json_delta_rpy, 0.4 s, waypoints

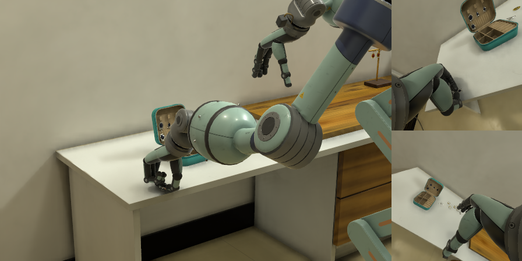R 536 85 655, 0 0 -100, 100 0 0, 96, tips 15 -12 123, 21 106 124, 4 106 125, -13 107 122. L 549 392 423, 0 0 -100, -97 -25 0, 0, tips 17 -36 107, 19 -53 108, 6 -44 74, -10 -40 66. Camera -653 1121 1046, 78 -53 -32, -56 -83 0

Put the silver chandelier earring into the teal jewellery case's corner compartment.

{"right": {"position": {"x": 0.1, "y": 0.0, "z": -0.1}}, "left": {"position": {"x": -0.4, "y": -0.7, "z": 11.2}, "rotation": {"roll": 0.0, "pitch": 0.1, "yaw": 0.0}, "thumb": {"thumb_x": 0.5, "thumb_y": -3.3, "thumb_z": -2.2}, "index": {"index_x": 0.5, "index_y": 3.5, "index_z": -2.2}, "middle": {"middle_x": 0.0, "middle_y": 0.0, "middle_z": -3.0}, "ring": {"ring_x": 0.0, "ring_y": 0.0, "ring_z": -3.0}}}
